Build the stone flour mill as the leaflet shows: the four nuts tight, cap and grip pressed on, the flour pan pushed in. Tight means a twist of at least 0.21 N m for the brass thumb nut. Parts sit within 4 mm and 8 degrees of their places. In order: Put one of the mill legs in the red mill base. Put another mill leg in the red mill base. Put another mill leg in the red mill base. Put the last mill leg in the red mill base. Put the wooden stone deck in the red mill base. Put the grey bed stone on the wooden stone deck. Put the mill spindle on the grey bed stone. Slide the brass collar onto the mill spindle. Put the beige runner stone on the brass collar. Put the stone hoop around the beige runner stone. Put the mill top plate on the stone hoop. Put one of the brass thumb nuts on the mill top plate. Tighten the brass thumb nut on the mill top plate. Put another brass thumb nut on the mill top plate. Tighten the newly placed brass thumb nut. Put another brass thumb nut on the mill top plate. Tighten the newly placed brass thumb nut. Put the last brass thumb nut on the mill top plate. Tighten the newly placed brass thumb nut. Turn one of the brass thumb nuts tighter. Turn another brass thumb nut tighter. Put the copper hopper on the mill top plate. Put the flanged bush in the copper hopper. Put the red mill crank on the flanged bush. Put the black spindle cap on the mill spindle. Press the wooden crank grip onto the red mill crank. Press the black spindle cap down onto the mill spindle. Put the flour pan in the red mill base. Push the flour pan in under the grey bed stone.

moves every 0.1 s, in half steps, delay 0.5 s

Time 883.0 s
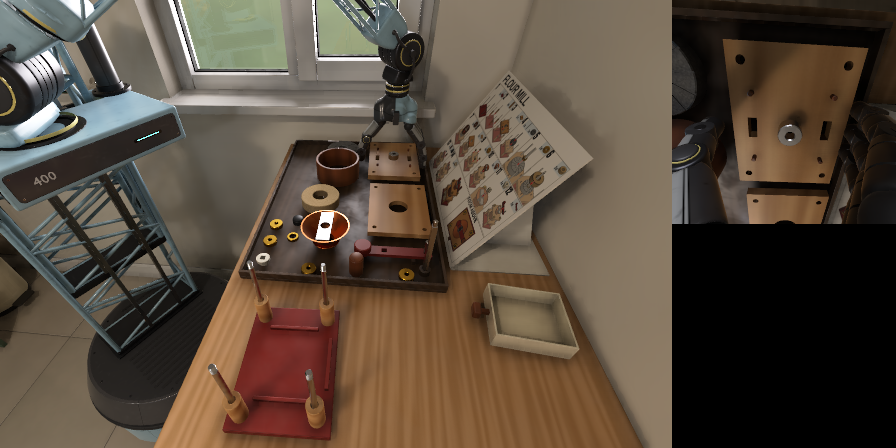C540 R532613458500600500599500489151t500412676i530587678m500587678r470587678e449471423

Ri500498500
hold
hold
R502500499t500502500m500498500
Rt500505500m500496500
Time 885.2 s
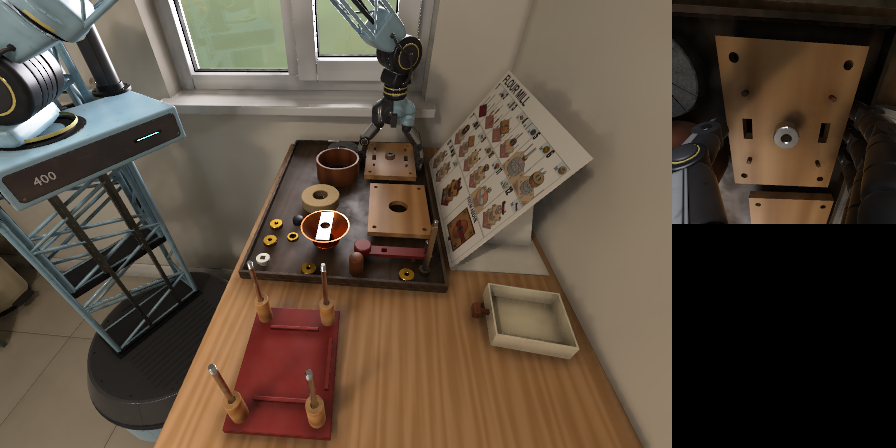C540 R531614458500600500599500489136t500422677i530582679m500582679r470581679e449471423

R500492500
R500486500
R500482500
R497480500
R497480500
R500480500
R500486500
hold
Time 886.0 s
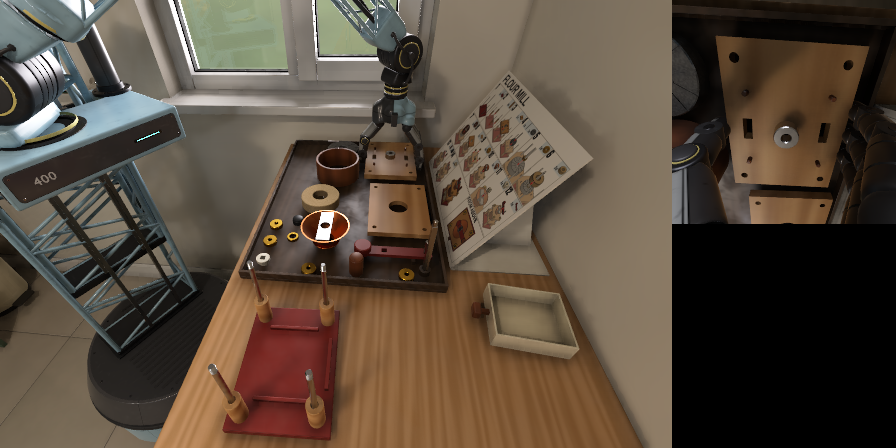C540 R531613458500600500599500489134t500423677i530581679m500581679r470580679e449471422

hold
hold
hold
R500488497
R501476494
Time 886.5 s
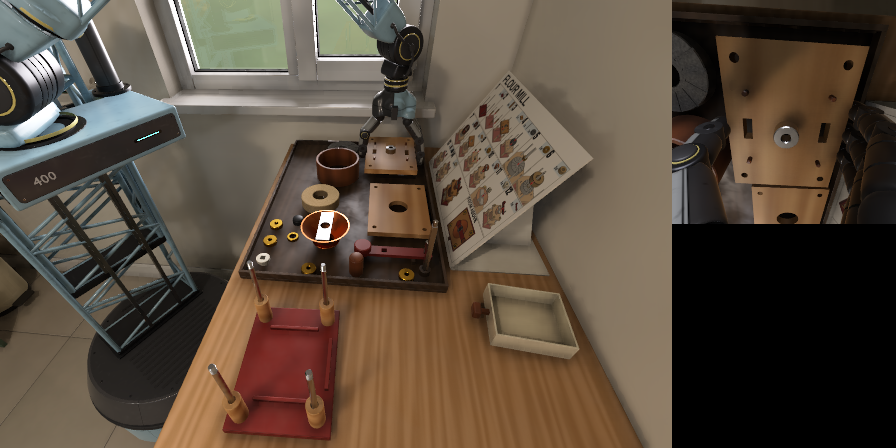C540 R531609458500600500599500489134t500423677i530581679m500581679r470580679e447469422

R500458487
R496448480
R493444462e479464468
R487448446
R483452431
R476452429
R472452427
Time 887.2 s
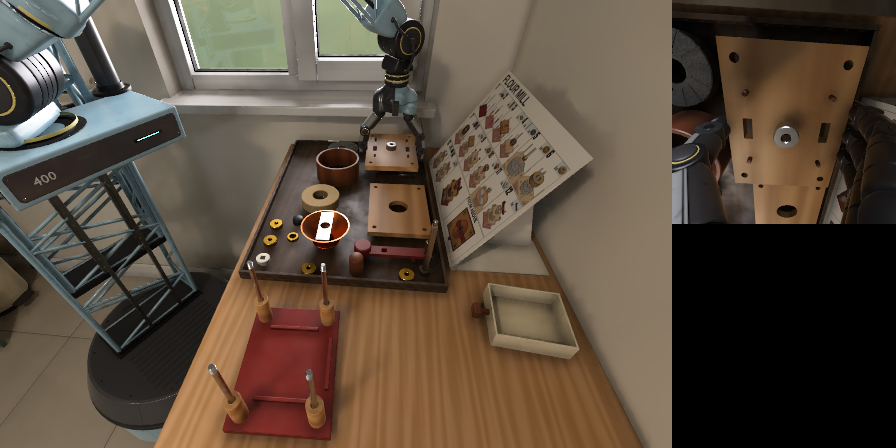C540 R531605457500600500599500489134t500423677i530581679m500581679r470580679e446466421

R472456425
R471460426498498501500
R468462428
R465464428498498501500
R463466427500498503500
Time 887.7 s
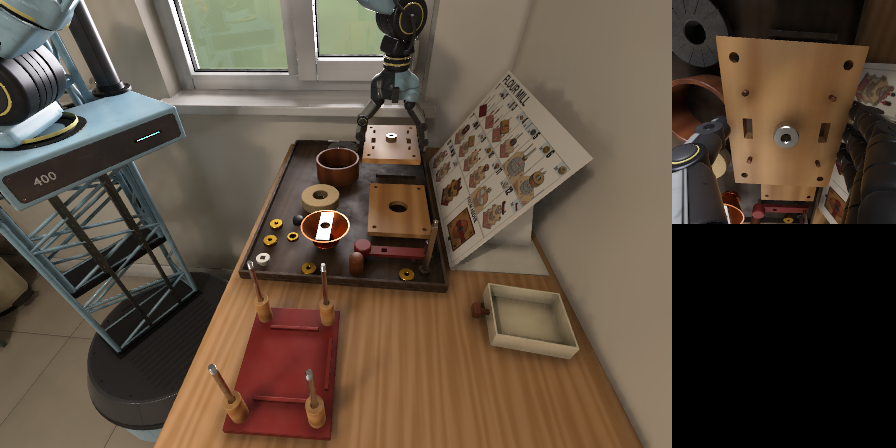C540 R528594445500600500599500489134t500423677i530581679m500581679r470580679e439456412

R463468427
R463466427500498500500
R463464427500498500500
R465466425
R465470425500498503500
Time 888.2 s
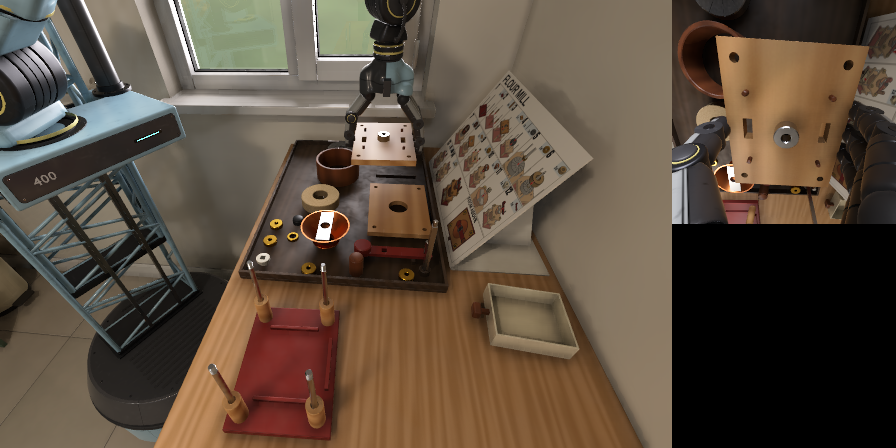C540 R520583425500600499600500490134t500423677i530581679m500581679r470580679e429445402

R463470427
R461474423498498501500
R463480419
R463486419
R464486421
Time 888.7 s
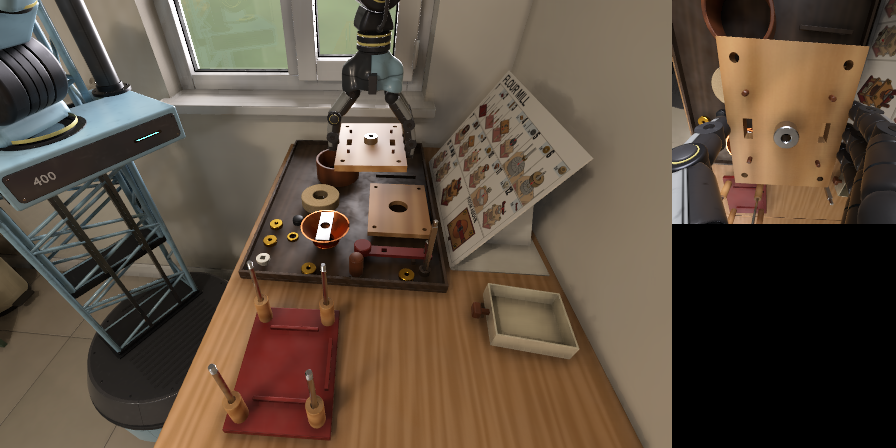C540 R510575406500600500600500492134t500423677i530581679m500581679r470580679e418437393

R465490423
R470496422
R468502420
R469502417
R469500417
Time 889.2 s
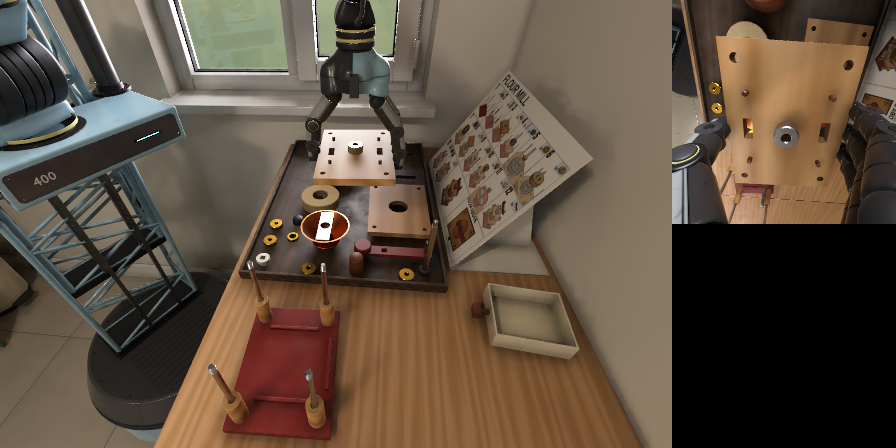C540 R501570386500600499600500494134t500423677i530581679m500581679r470580679e408431386

R470498419
R472498417
R472498417
R472498417
R471500420
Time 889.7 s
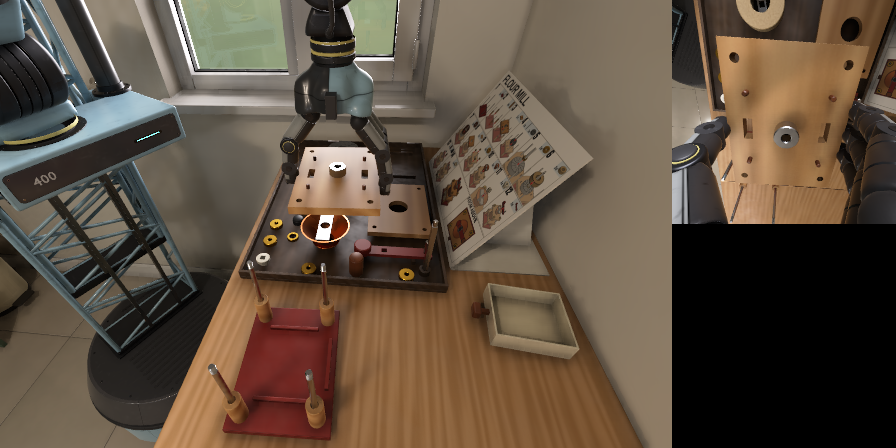C540 R493569365499600499600501493134t500423677i530581679m500581679r470580679e403429379

R470500422
R470502422
R472502422
R472502422
R471504420
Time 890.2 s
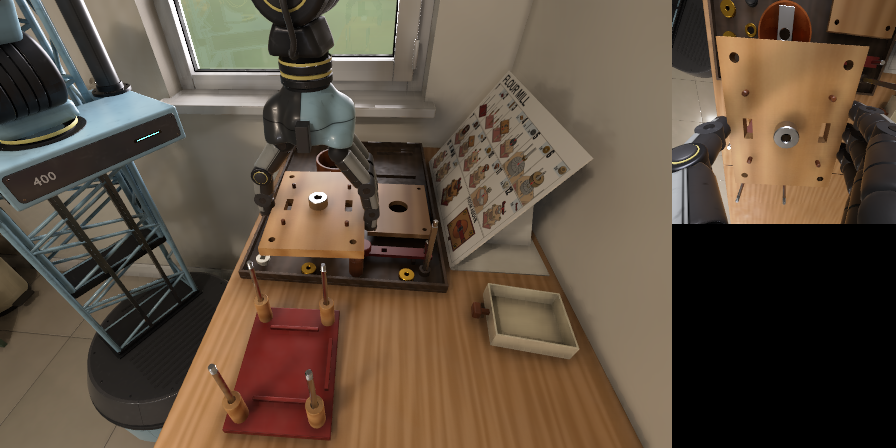C540 R485569344499600499600501494134t500423677i530581679m500581679r470580679e399429372

R471506420
R474514433
R481522451
R490524475
R498518491
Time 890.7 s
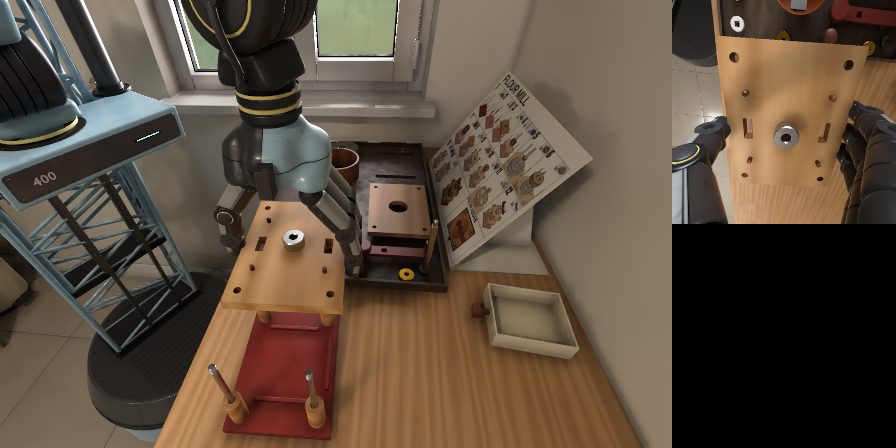C540 R478570324499600499600501494134t500423677i530581679m500581679r470580679e396430364

R500510500
hold
hold
hold
hold
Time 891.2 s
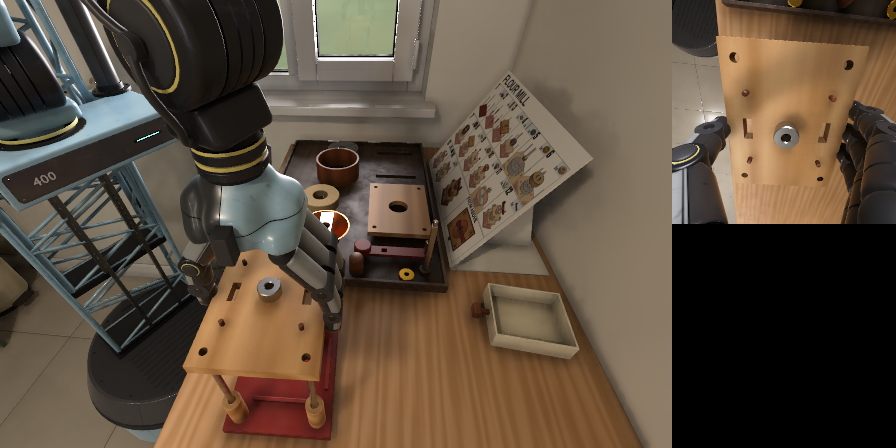C540 R472575309499600499600501493134t500424677i530581679m500581679r470580679e396433356

R498498501
R498500501
R498500501502498499500
R500502500t500528502i500485503m500485503r500484503
R499504498
R500504500
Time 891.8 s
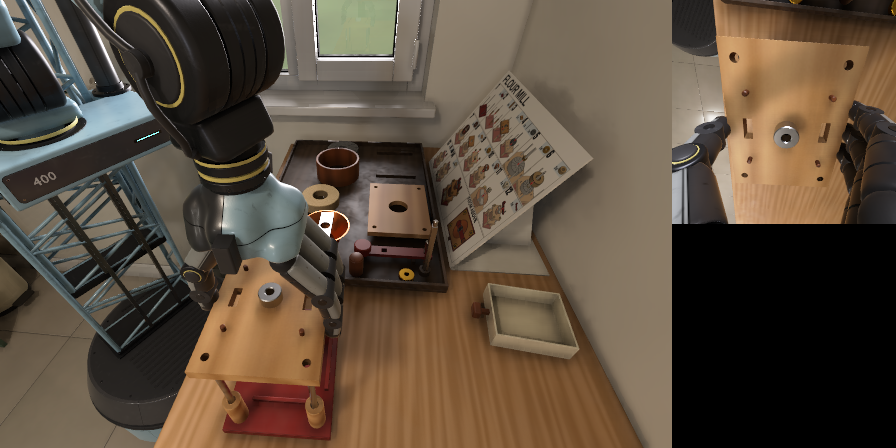C540 R472576309499600499600501493134t500424677i530581679m500581679r470580679e397434356

R500504500
R498504501
hold
R500502500
R500502500
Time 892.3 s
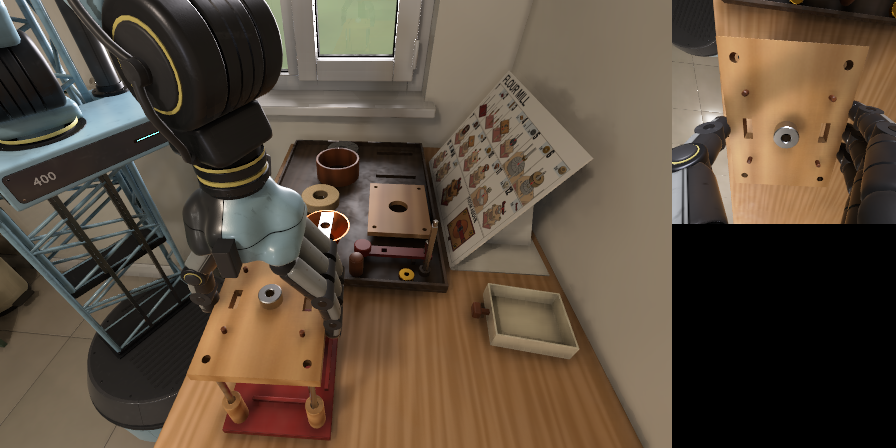C540 R472578309500600500600500494134t500423677i530581679m500580679r470580679e397434355

R500504500
R498504501
R498506501
R498506501
R499506498
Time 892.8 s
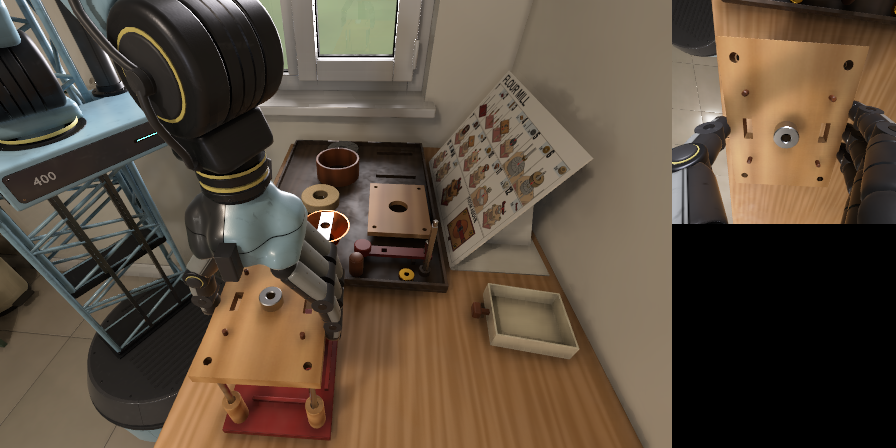C540 R472579309500600500600500494134t500423677i530581679m500580679r470580679e397434355

R499506498
R500506500
R498506501
R498506501
hold
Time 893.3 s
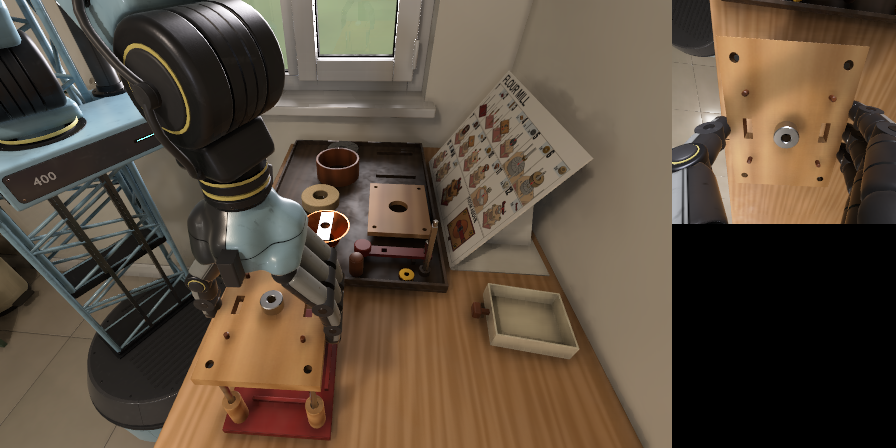C540 R472581309500600500600500494134t500423677i530581679m500580679r470580679e398435354

R500496500
hold
hold
hold
hold
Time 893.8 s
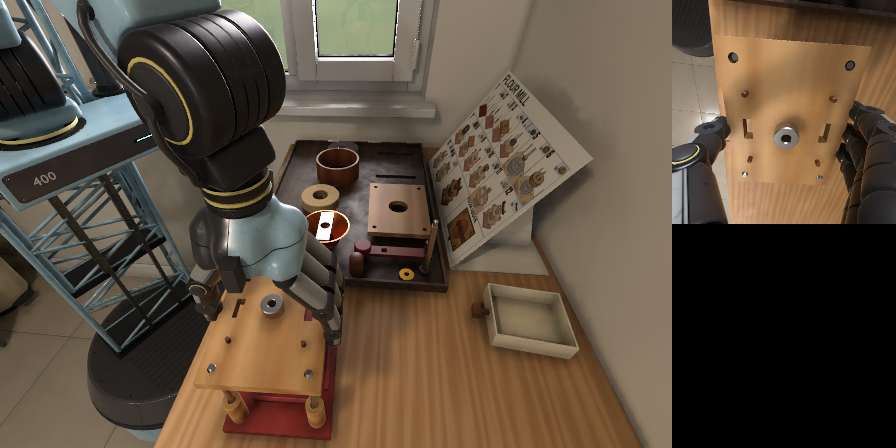C540 R472583309499600500600501494134t500423677i530581679m500580679r470580679e399436353

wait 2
R498500501496500501500
R498500501493502501500
R501502502
R500504500
R500506497
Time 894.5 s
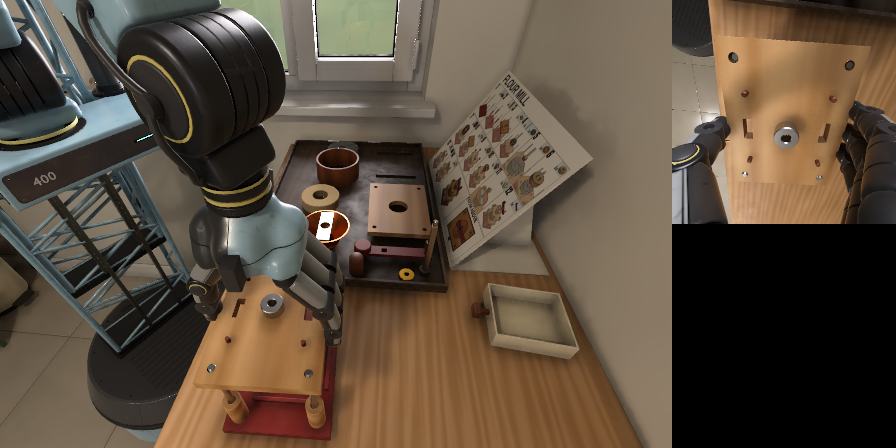C540 R472582309500600500600500494134t500423677i530581679m500580679r470580679e399436353

R502506499499500498500
R500508500
R498510501
R497510500
R499510498
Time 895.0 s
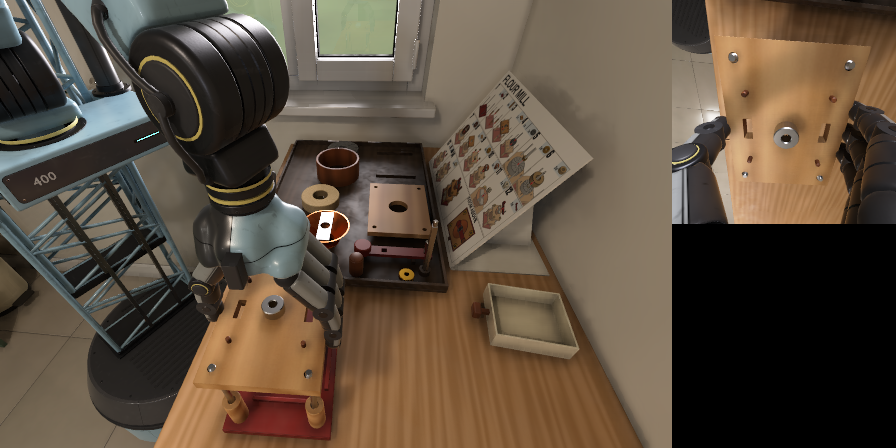C540 R472583309499600497600501493134t500423677i530581679m500580679r470580679e400436355

R499510498
R497508500
R498508501
R499508498
R499510498
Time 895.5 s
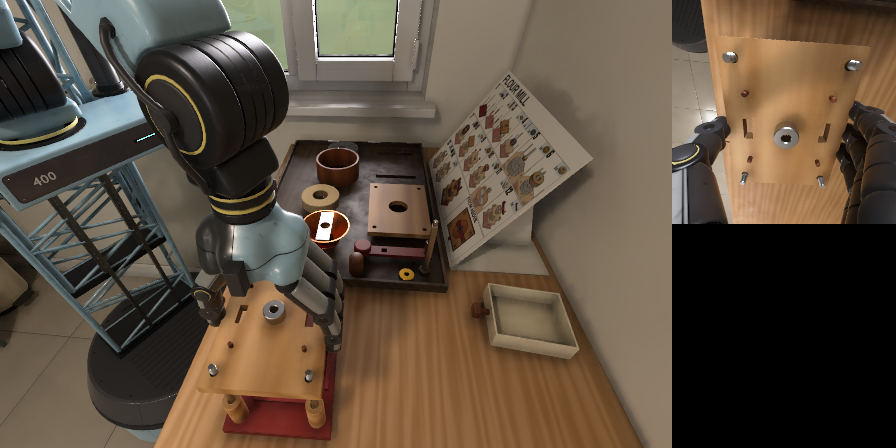C540 R472586309500600496600500494134t500423677i530581679m500580679r470580679e401437354

R497510500
R497512500
R497512500
R497514500
R497512500
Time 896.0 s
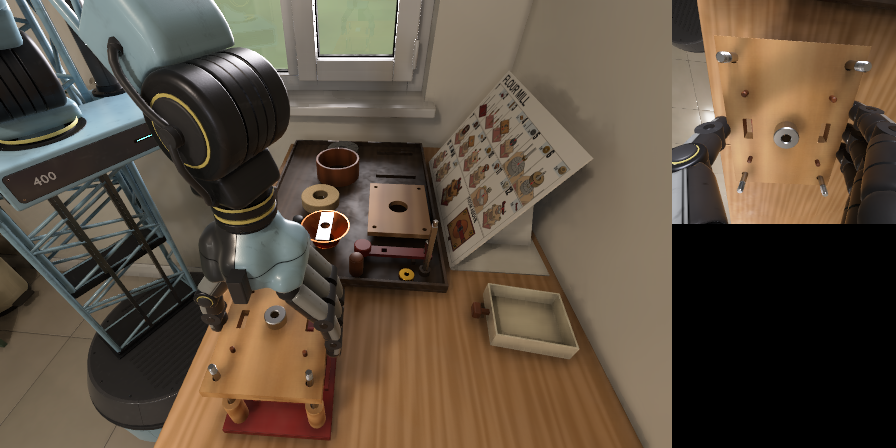C540 R472589309500600496600500494134t500423677i530581679m500580679r470580679e402438353

R497512500
R497510500
R498512501
R500512500
R500512500
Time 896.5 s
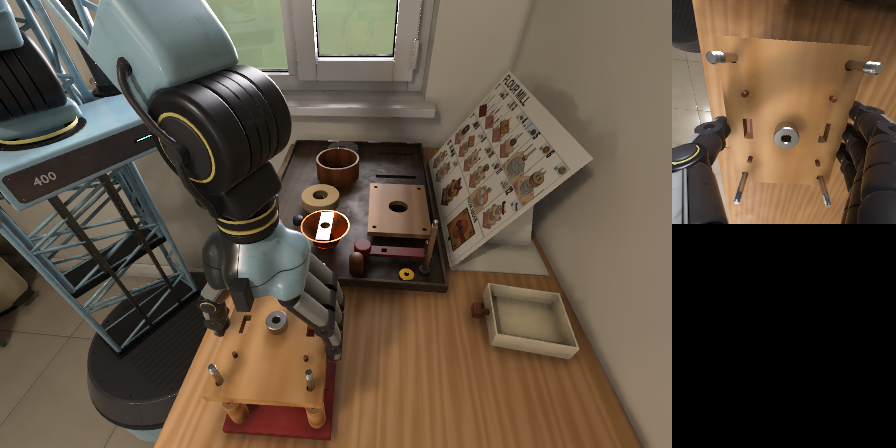C540 R472592309500600496600500494134t500424677i530581679m500581679r470580679e403439352

R499510498
R499510498
R499510498
R500510500
R500508500
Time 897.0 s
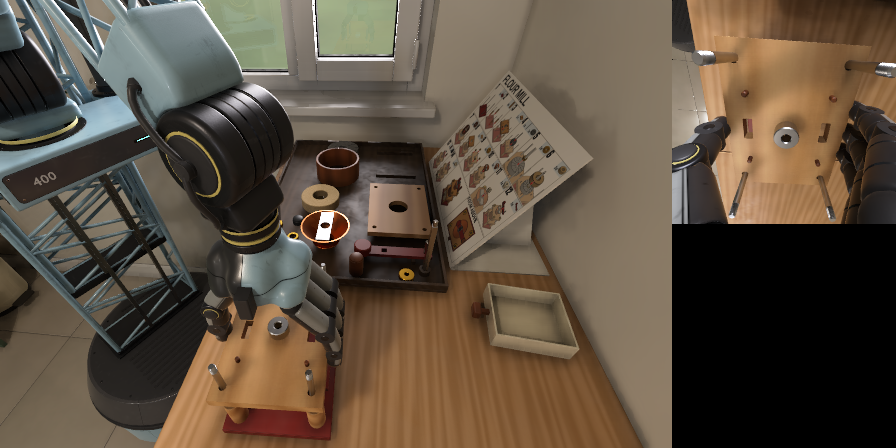C540 R472596309500600496600500494134t500423677i530581679m500581679r470580679e405441351

R500508500
R500508500
R500510500
R500510500
R500512500
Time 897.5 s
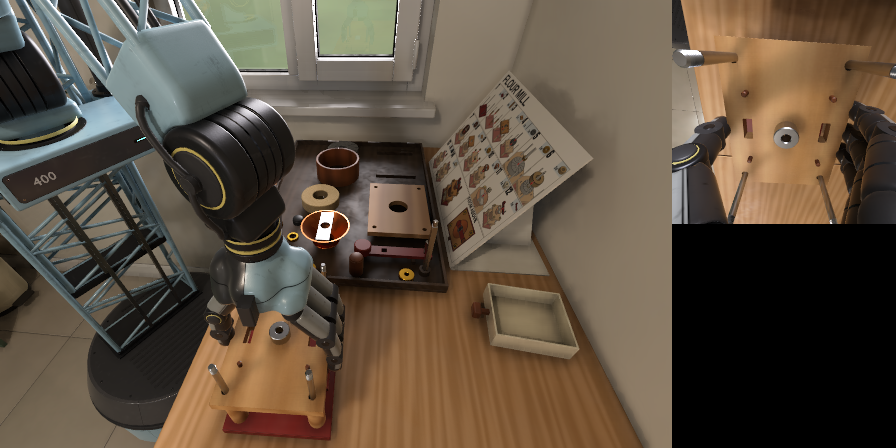C540 R472599309500600496600500494134t500423677i530581679m500581679r470580679e406442350

R500510500
R498510501
R500498500
hold
hold
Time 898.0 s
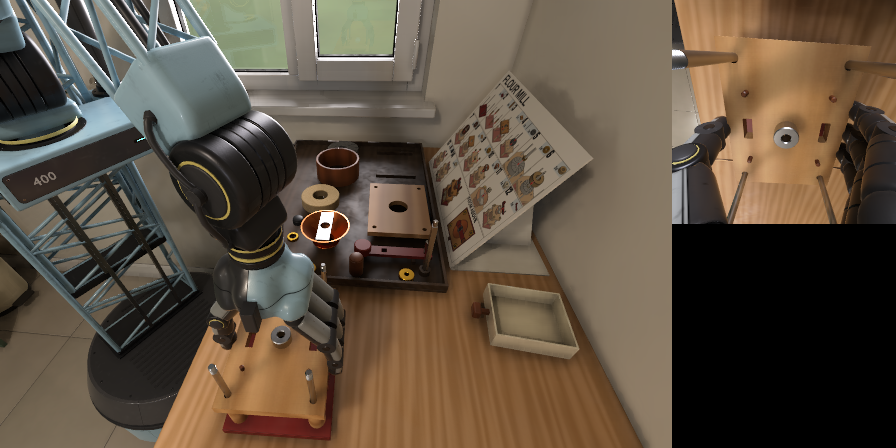C540 R472602309500600496600500494134t500423677i530581679m500581679r470580679e408444349

hold
hold
hold
R497500500t500519503i500489503m500490503r500488503
R497500500500500500500t500506501i500497501m500497501r500497501
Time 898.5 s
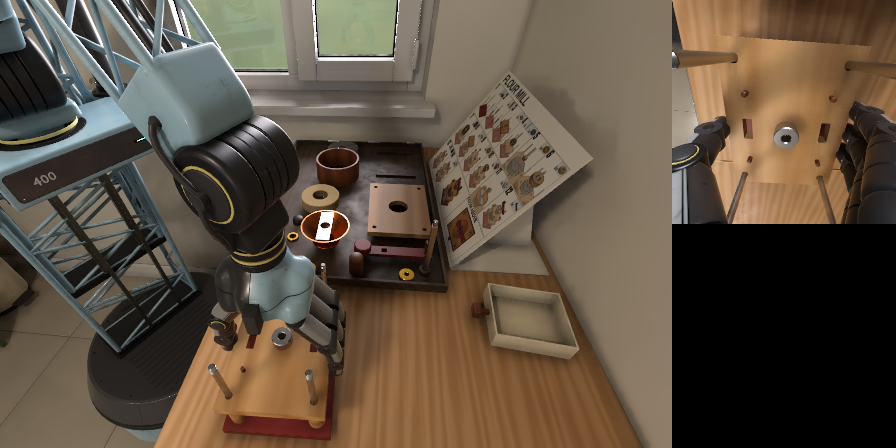C540 R472602309499600497600500493134t500423677i530581679m500581679r470580679e409444349

Rt500499500i500501500m500501500r500501500
R500500500
Rt500499500i500501500m500501500r500501500
hold
Rt500497500i500503500m500503500r500503500
Rt500493501i500505500m500506500r500507500
Rt500491501i500506500
Rt500492500m500504500r500504500
Rt500493499i500502500r500501500
Rm500501500
hold
Rm500500499
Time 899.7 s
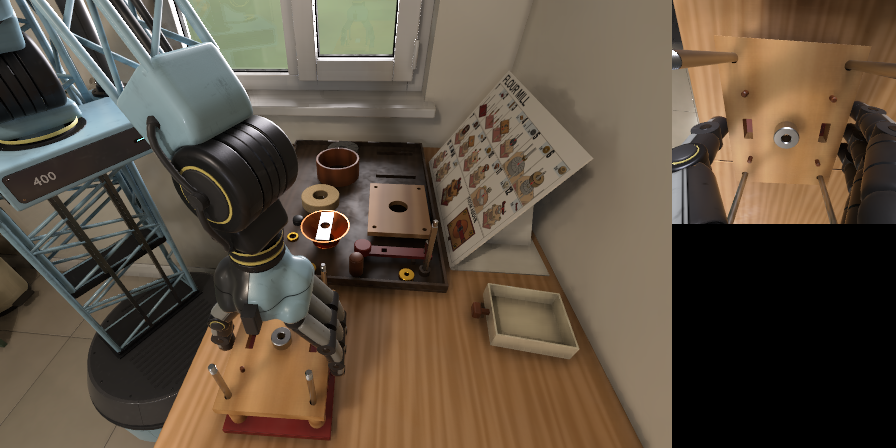C540 R472602309499600497600500493145t500418677i530586679m500586679r470586679e408444349

hold
hold
R500490500
R498476501
R498452501502500499500
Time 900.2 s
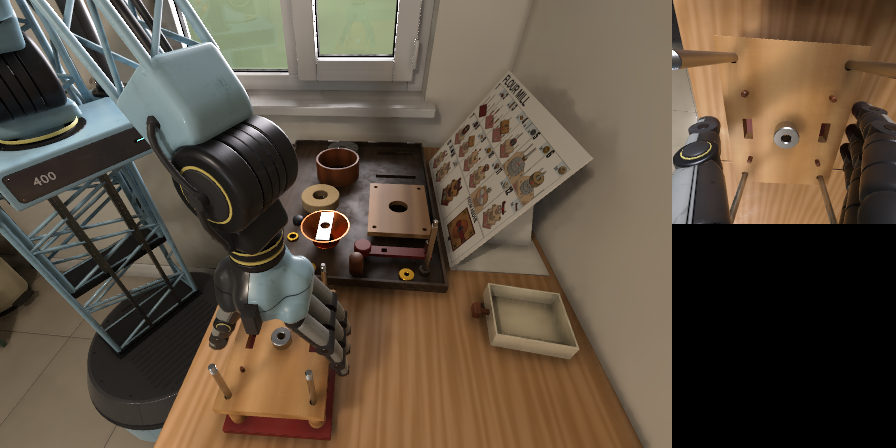C540 R472602309499600497600500493152t500407676i530591679m500590679r470590678e408444349

R500432503
R504410502503500500500
R508400504503500500500
R505394503504500499500
R499398508504496499500
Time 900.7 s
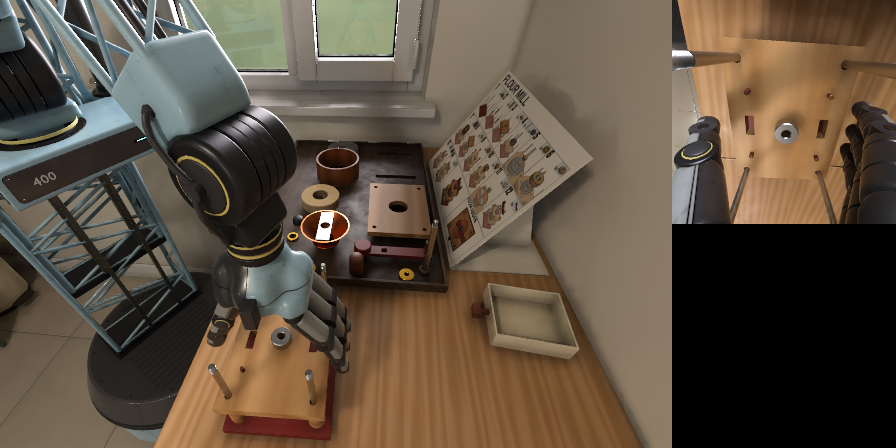C540 R472599309499600497600500493152t500407676i530591679m500590678r470590678e407443350

R500424531504484502500
R507456556501472502500
R513484570501464502500
R512494572501462502500
R513500570501462502500
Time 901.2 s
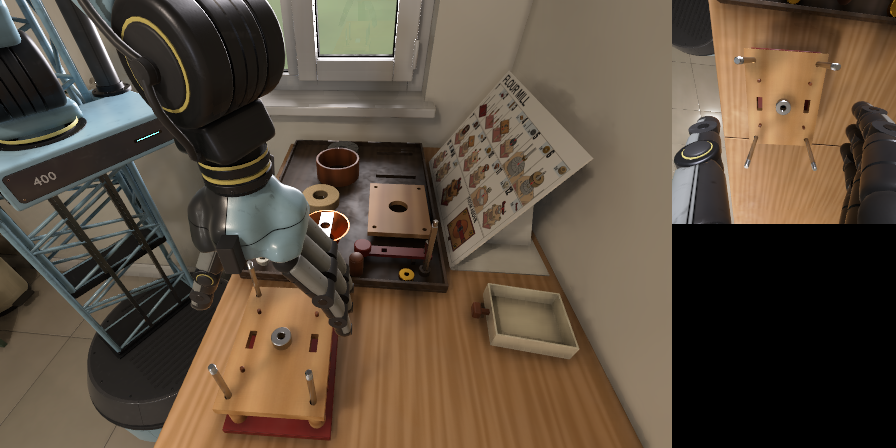C540 R473575310501600499600499494152t500407676i530590679m500590678r470590678e397434356

R514500571500462500500
R514500574500462500500
R511496574500464500500
R512498575500464500500
R515498575502462499500
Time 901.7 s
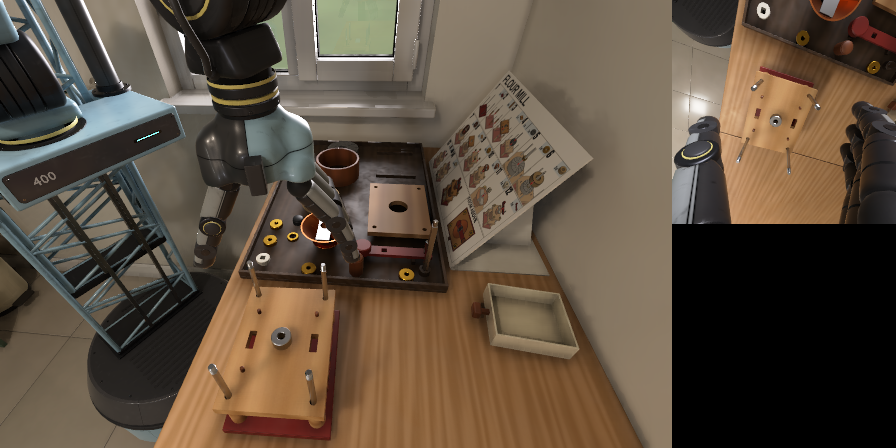C540 R475567325500600500598500521152t500407676i530591679m500590678r470590678e391428363

R512502575501462502500
R512502572501462502500
R512502572500462500500
R514502571502464499500
R511500574503464500500
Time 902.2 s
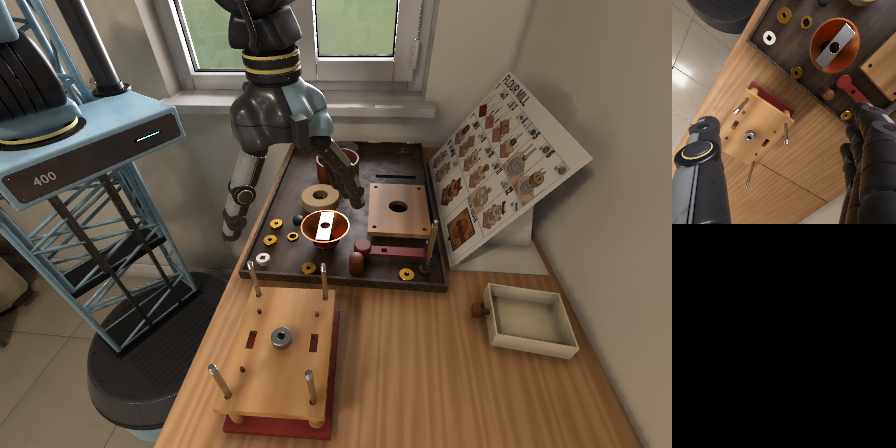C540 R478566344500600499585500552152t500407676i530591679m500590678r470590678e390426368

R511498574501462502500
R511498571500462500500
R513500567500464500500
R514502561502464499500
R514504561502462499500
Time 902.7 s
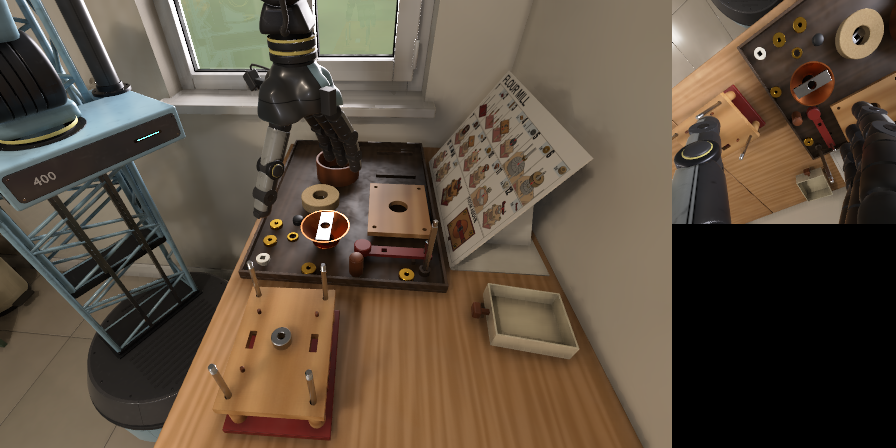C540 R482567362500600500563500577152t500407676i530591679m500590678r470590678e392425372

R511506561500462500500
R511508564500462500500
R510508559500462500500
R507508556500464500500
R506508555500464500500
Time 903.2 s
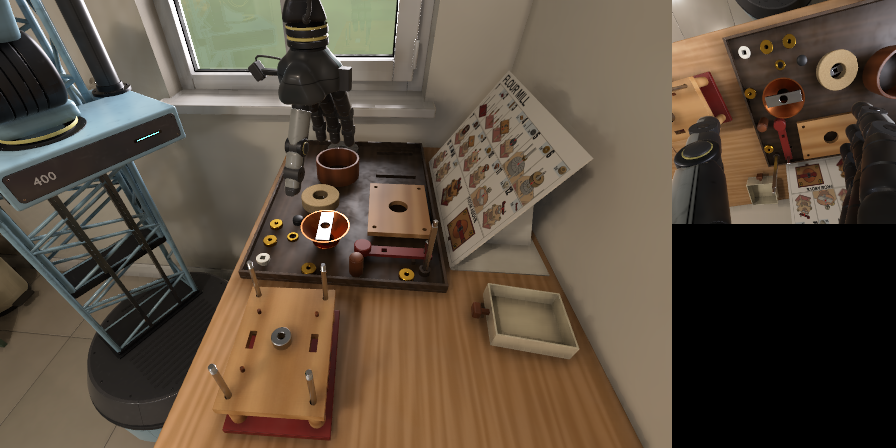C540 R485567380500600500534500594152t500407676i530591679m500590678r470590678e394426375

R505510557502462499500
R507512556502462499500
R507512556500462500500
R508514558500464500500
R508514558500464500500
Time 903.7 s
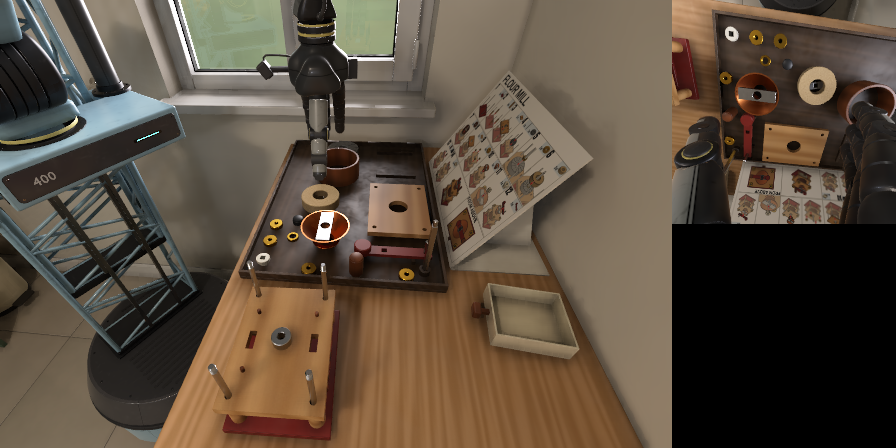C540 R487569395500600499501501600152t500407676i530591679m500590678r470590678e399428376

R505512553500462500500
R505512553501462502500
R506510555502464499500
R508512558502464499500
R508512558500462500500
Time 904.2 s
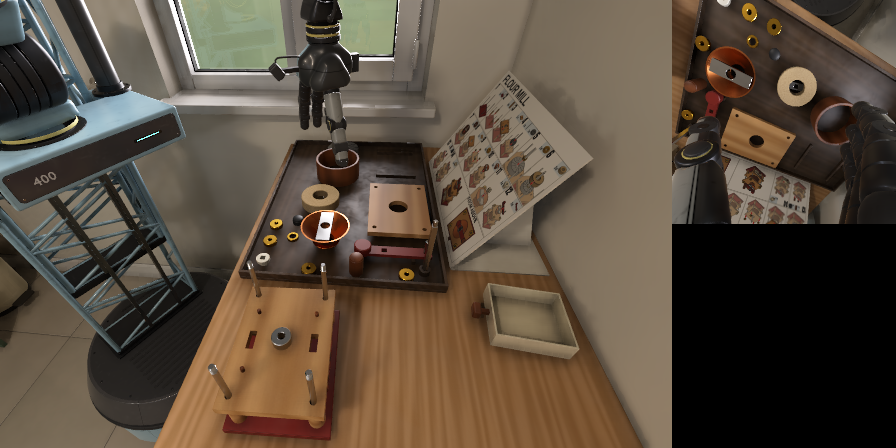C540 R489572410500600499467501595152t500407676i530591679m500590678r470590678e404430377

R509514555500462500500
R507516553500462500500
R507516553502462499500
R509516555502464499500
R507514556500464500500
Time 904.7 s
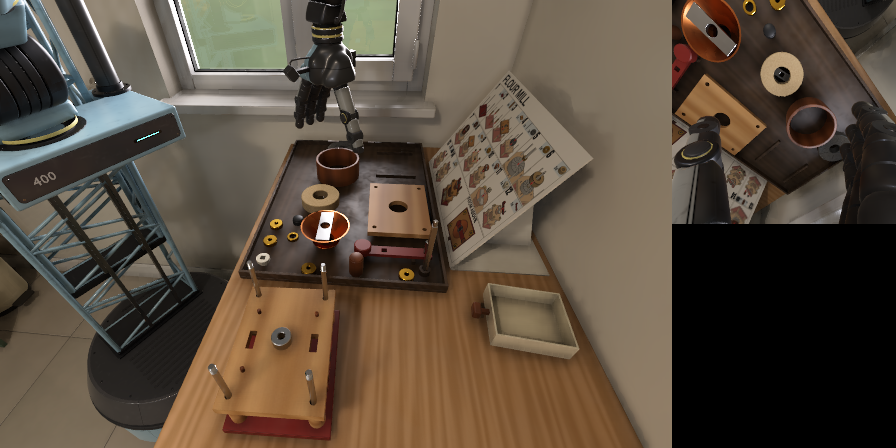C540 R491575424500600500438500578152t500407676i530591679m500590678r470590678e411434378

R505514557500462500500
R508514561500462500500
R511520571500464500500
R511530584500468500500
R512540591502474499500
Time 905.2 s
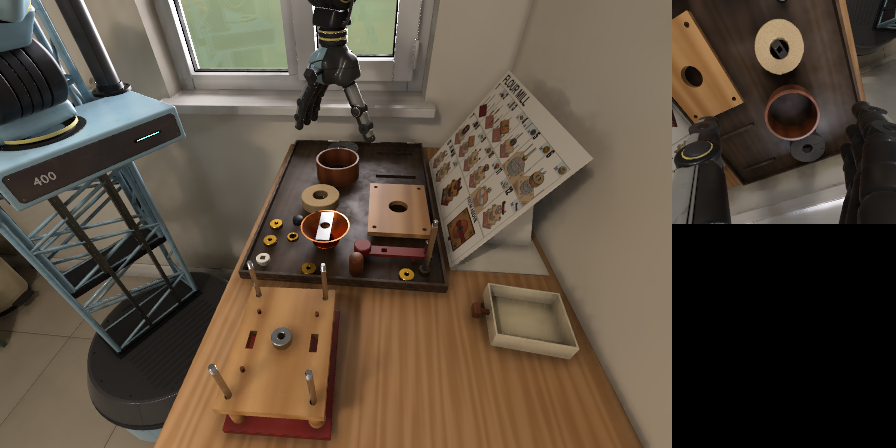C540 R493579438500600500415500553152t500407676i530591679m500590678r470590678e420440380

R510548592502480499500
R508554589502484499500
R506558583500486500500
R504564556502490499500
R503566526
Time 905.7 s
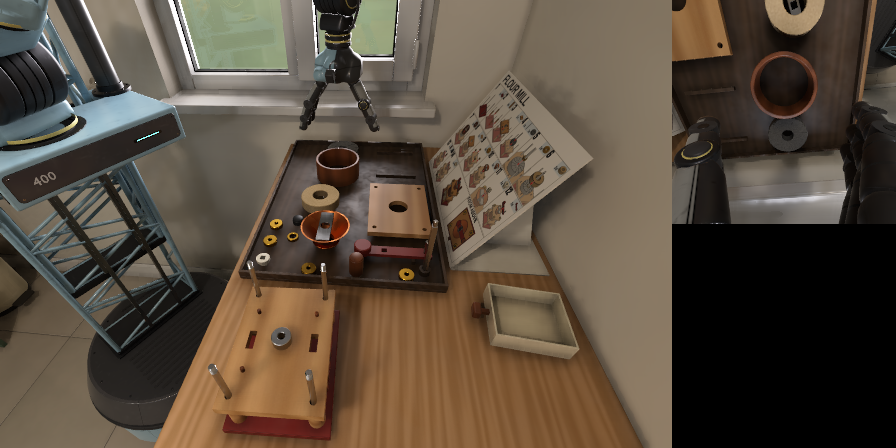C540 R496585457500600499403500524152t500407676i530591679m500590678r470590678e431448386

R501554504
R499534498
R497514500
R497504500500500500500
hold
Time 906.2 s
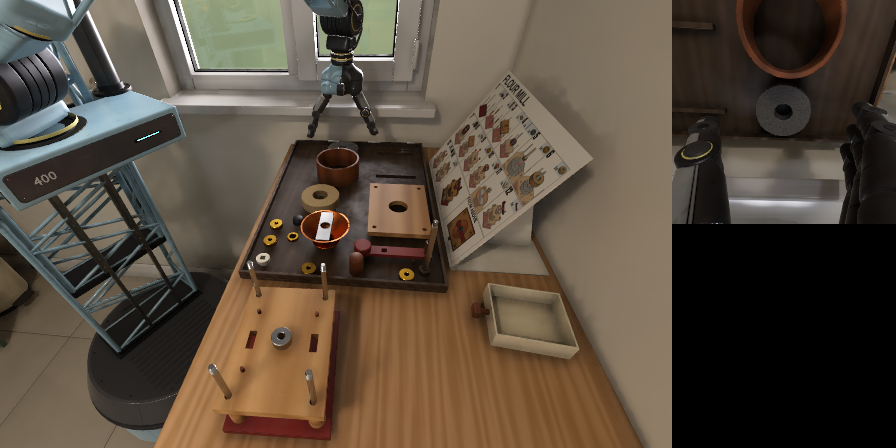C540 R498600476499600500401499511152t500407676i530590679m500590678r470590678e444462399

hold
Rt500502499i500498499m500498500r500499499
R499502498t500505499i500495499m500494500r500495499
R500508500t500508499i500492499m500491500r500492499
R500512500t500509499i500491500m500490500r500491500
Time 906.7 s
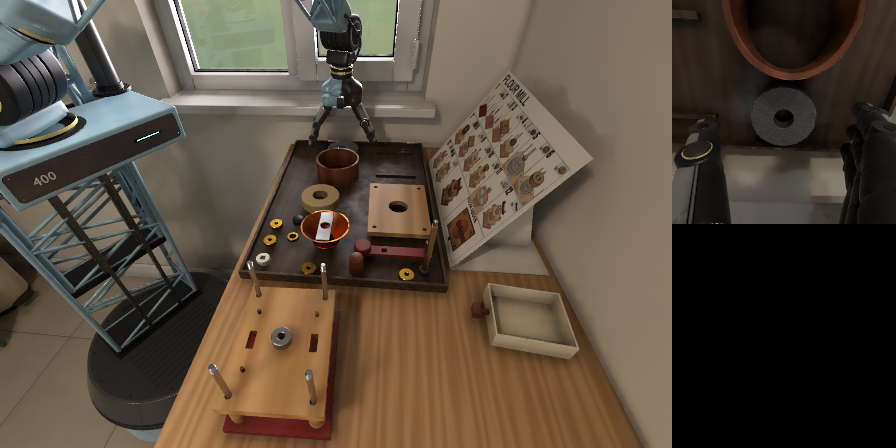C540 R498607476500600500401500511152t500407676i530590679m500590678r470590678e447466401

R500514500t500510500i500490500m500490500r500490500
R500514500t500509500i500490500m500490500r500490500
R500514500t500508500i500489500m500490500r500489500
R502514499t500506500i500496500m500495500r500495500
R502510499t500506499i500495500m500496500r500495500
R500506500t500498500i500498500
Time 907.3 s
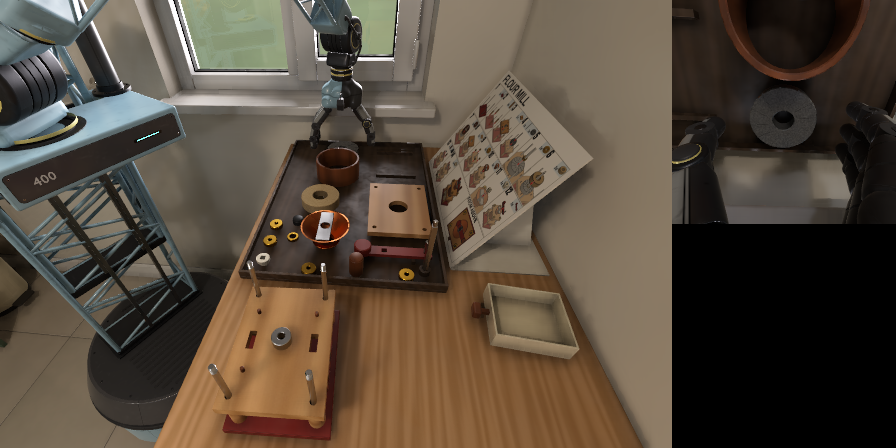C540 R498608476500600500401500511142t500415676i530582678m500581678r470582678e448467401

Rt500508502i500492501m500492501r500491501
Rt500499500i500499500m500499500r500499500
R500500500t500503499
Rt500506500i500498500m500499500r500499500
Rt500500499i500501500m500501500r500502500
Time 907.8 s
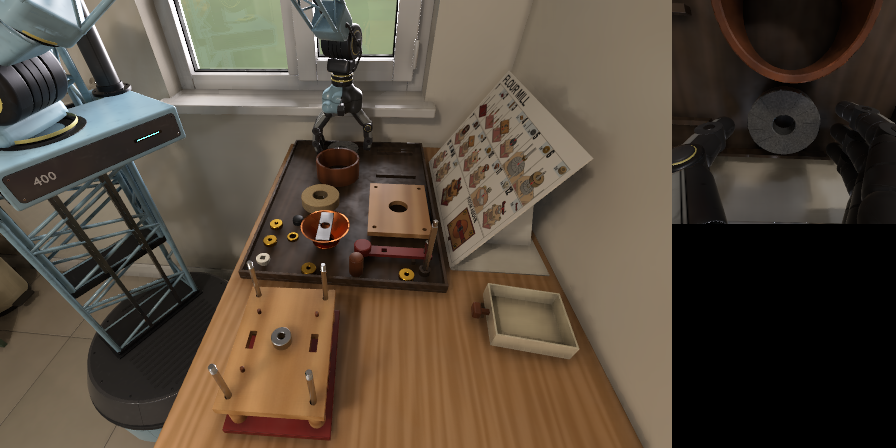C540 R498612476500600500401500511119t500427676i530570678m500569678r470570678e449469402

Rt500501500m500501500
R500502500
hold
R500502500
R500502500
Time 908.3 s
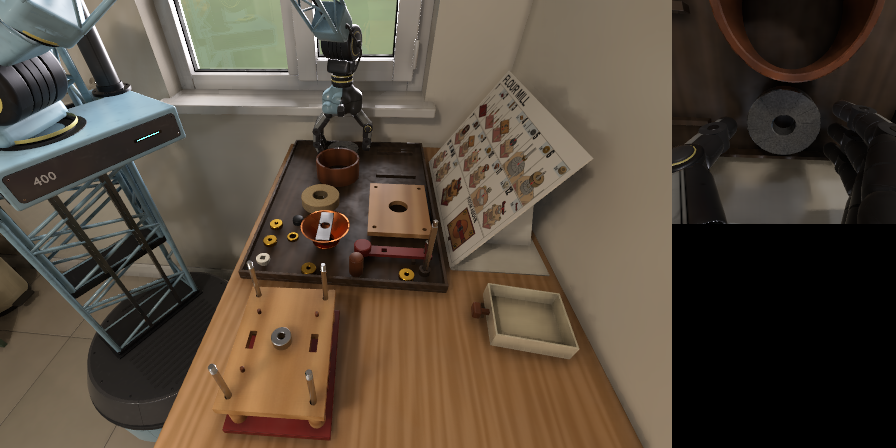C540 R498612476500600500401500511113t500430676i530567678m500566678r470566678e449469402

hold
R499502498
R499502498
R499504498
hold
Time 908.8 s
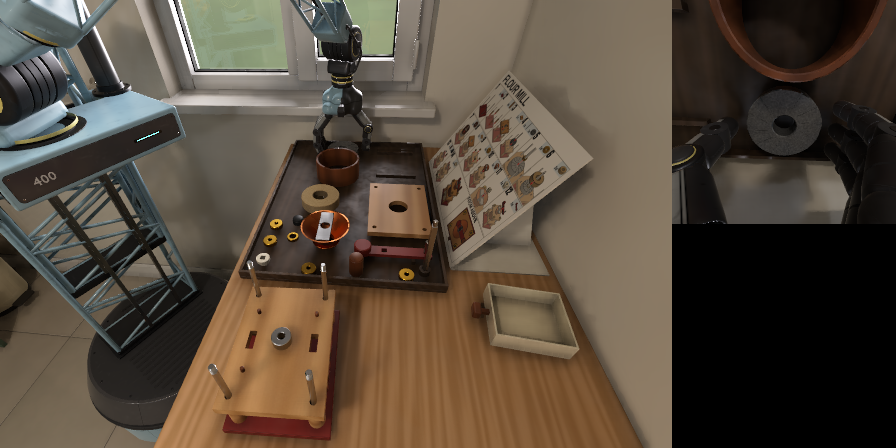C540 R498612476500600500401500511113t500430676i530567678m500567678r470567678e449469402

R500504500
R499504498
R499504498
R498502501
R498502501
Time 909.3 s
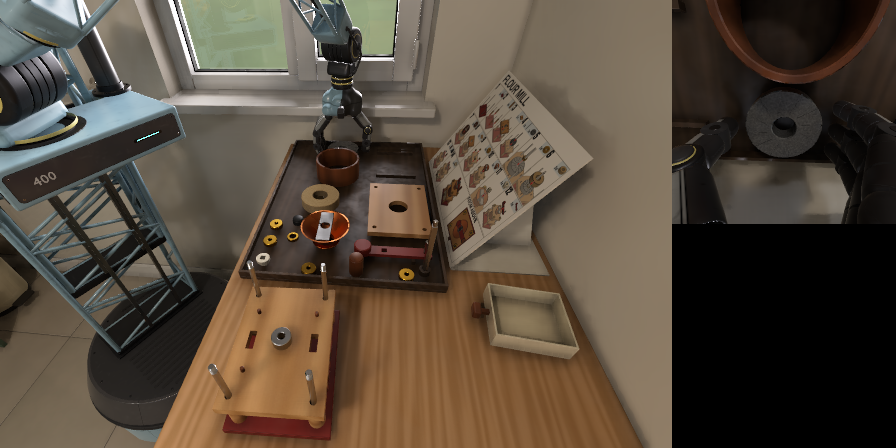C540 R498613476500600500401500511113t500430676i530567678m500567678r470567678e450469402

hold
R500502500
hold
hold
hold
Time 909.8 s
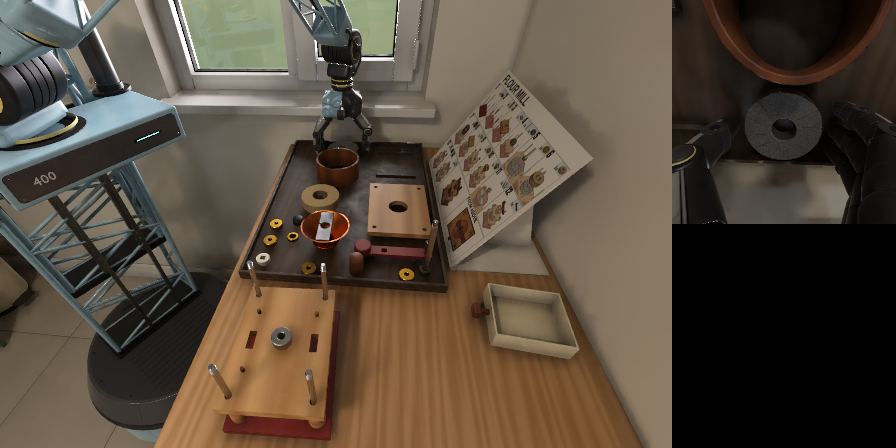C540 R498614476500600500401500511113t500430676i530567678m500567678r470567678e450470403

R500500497t500504500i500498500m500497500r500497500
R501500494t500505500i500496500m500496500r500495500
Rm500496500
Ri500496500m500496500r500495500
Rt500502500i500496500m500496500r500495500
Ri500496500m500496500r500495500
Rt500503500i500496500m500496500r500495500
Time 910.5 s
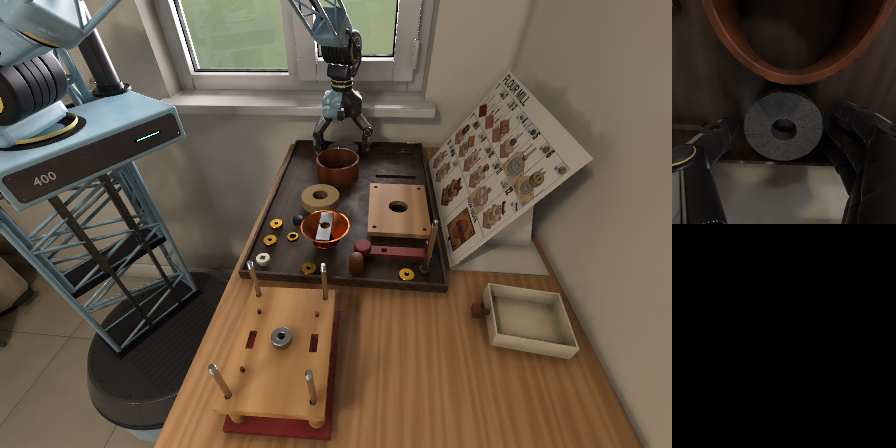C540 R498615476500600500401500511112t500431676i530567678m500567678r470567678e450470403

Rt500504500i500496500m500495500r500495500
Ri500496500m500495500r500495500
Rt500504500i500496500m500495500r500495500
Rt500504500i500496500m500501500r500495500
Rt500504500i500496500m500501500r500495500
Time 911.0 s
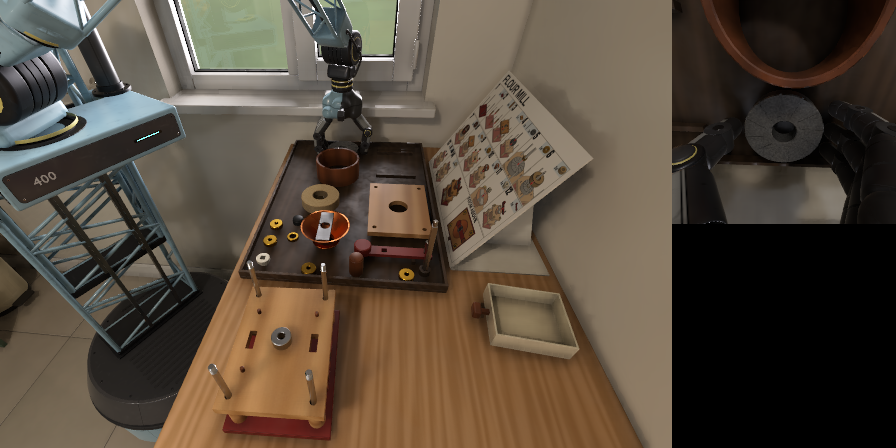C540 R498615476500600500401500511102t500435676i530561678m500560678r470559678e450470402

Rt500504500i500495500r500495500
Rt500499500i500495500r500495500
Ri500495500r500495500
Ri500495500r500501500
Ri500495500r500501500
